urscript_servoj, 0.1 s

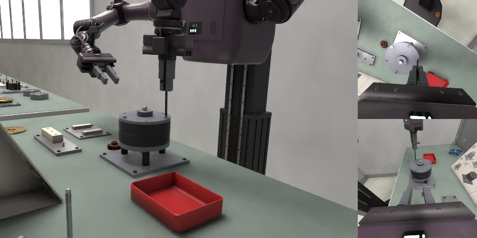R joints 98 83 -117 122 -30 39 49, 384 -139 191, -1 88 -47, 100 1 0, 28. L joints 140 29 -134 128 -52 25 -157, 378 128 201, 0 0 -100, -39 92 0, 5. Torso joints 779. Base. Camera 855 725 293, -64 -74 -22, -76 65 4
servoj([1.7049, 1.4406, -2.0359, 2.1214, -0.5261, 0.6754, 0.8598]) # right
rq_move(191) # right
servoj([2.4508, 0.4982, -2.3455, 2.2297, -0.9012, 0.4375, -2.7370]) # left
rq_move(244) # left
set_torso([0.779])
set_base([0.000, 0.000, 0.0000])

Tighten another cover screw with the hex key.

servoj([1.7049, 1.4394, -2.0357, 2.1203, -0.5260, 0.6760, 0.8604]) # right
servoj([2.4529, 0.4894, -2.3541, 2.2302, -0.8912, 0.4321, -2.8207]) # left
rq_move(255) # left
set_base([0.000, 0.000, 0.0001])
